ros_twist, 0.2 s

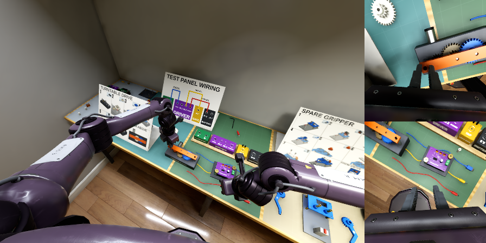R 368 -123 184, 35 12 -93, 32 -95 0, 34. L 560 177 84, 0 0 -100, -62 -79 0, 14. Base. Camera 134 16 783, 65 14 -75, 20 -98 0

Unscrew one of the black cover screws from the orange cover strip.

right_twist: {linear: {x: 0.000, y: 0.000, z: 0.000}, angular: {x: 0.00, y: 0.00, z: 0.00}}
right_gripper: {position: 0.034}
left_twist: {linear: {x: 0.000, y: -0.002, z: 0.001}, angular: {x: 0.01, y: 0.00, z: -0.03}}
left_gripper: {position: 0.000}
cmd_vel: {linear: {x: 0.000, y: 0.000}, angular: {z: 0.00}}
